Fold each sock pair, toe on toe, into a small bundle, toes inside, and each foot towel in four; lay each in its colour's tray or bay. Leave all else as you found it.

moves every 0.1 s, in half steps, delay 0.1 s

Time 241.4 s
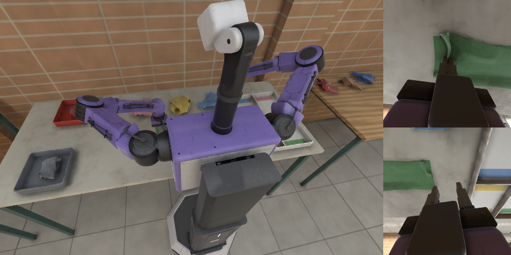C550 R556689452499600499593502537044e618592414 L458722426499600499598501517003e404626377

L528446506
L528440506e507478506
L526440506e506476504
L524444505
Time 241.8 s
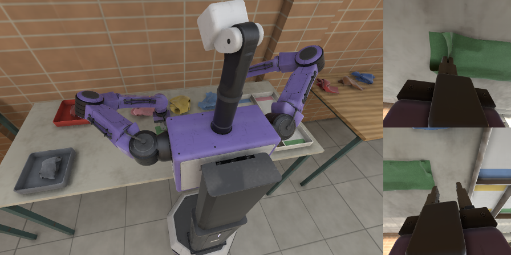C550 R556689452499600499593502537044e618592415 L462713427499600500598501517003e406622378

L521448504
L516458502
L513470501
hold
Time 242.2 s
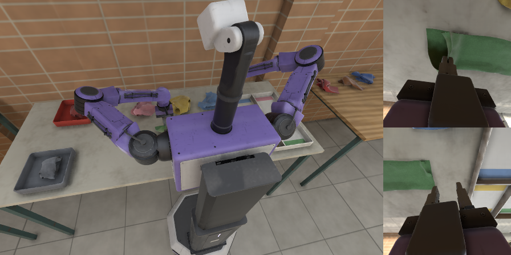C550 R556689452499600499593502537044e618592415 L466704428499600500598501517003e407617378

hold
hold
L500500500
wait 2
L493510499
L483522496
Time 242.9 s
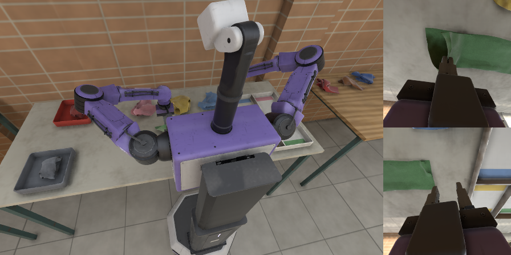C550 R556689452499600499593502537044e618592415 L467702428499600499598501517003e407616378

L474534494
L469542493e483528485
L471546492
L474550494
